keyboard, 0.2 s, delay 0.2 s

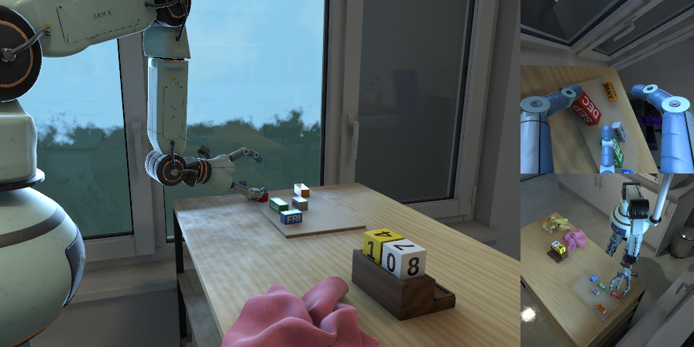R -18 283 1088, 77 26 59, 63 -48 -61, 81, tips 0 -49 146, 42 24 146, -42 24 147. Base. Camera 352, 0 24 97, 100 0 0

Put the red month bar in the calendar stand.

> d4 f7 w3
